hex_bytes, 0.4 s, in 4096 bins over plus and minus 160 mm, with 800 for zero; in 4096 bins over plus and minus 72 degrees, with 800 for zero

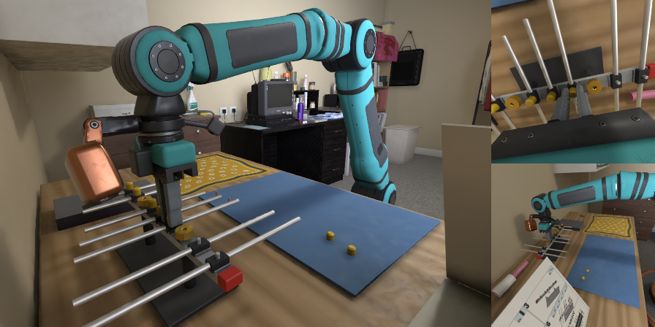R -123 187 372, 1 100 0, 66 0 -75, 14. Base. Camera 303, -1 27 96, 100 3 0

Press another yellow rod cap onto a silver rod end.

8017FD80C8057FE800C40800800800
